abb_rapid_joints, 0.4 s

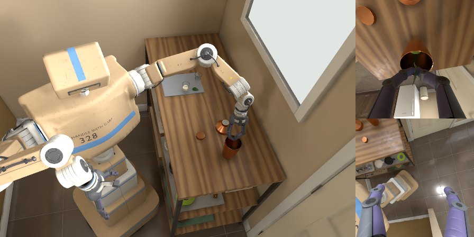R joints 134 24 -93 91 -84 40 -149, 387 -128 1271, 11 28 -95, 70 -71 -13, 126, tips 0 -74 146, 0 74 147. L joints -45 122 18 77 -43 37 -19, 434 527 1039, 24 -23 -94, 67 75 -1, 0, tips 0 6 145, 0 -6 146. Torso joints 579. Base. Camera 747 -218 2182, -41 42 -81, 65 76 7
T_ROB_R: MoveAbsJ [134.3,23.6,-93.3,91.2,-83.7,39.8,-148.5], vmax, fine, tool0;
T_ROB_R: g_MoveTo 126.1;
T_ROB_R: Set_thumb [0.0,-74.4,146.1];
T_ROB_R: Set_index [0.0,73.6,146.7];
T_ROB_L: MoveAbsJ [-45.1,122.1,18.1,76.7,-42.7,37.1,-19.1], vmax, fine, tool0;
T_ROB_L: g_MoveTo 0.0;
T_ROB_L: Set_thumb [0.0,6.3,144.8];
T_ROB_L: Set_index [0.0,-5.6,145.6];
Set_torso [579.0];
Set_base [0.0,0.0,0.0];

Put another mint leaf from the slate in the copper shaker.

T_ROB_R: MoveAbsJ [134.3,23.6,-93.3,91.1,-83.7,39.9,-148.6], vmax, fine, tool0;
T_ROB_L: MoveAbsJ [-46.9,121.8,18.9,76.3,-40.5,36.2,-18.5], vmax, fine, tool0;
T_ROB_L: Set_thumb [0.0,1.3,142.8];
T_ROB_L: Set_index [0.0,1.4,142.6];
Set_base [0.1,0.0,0.0];
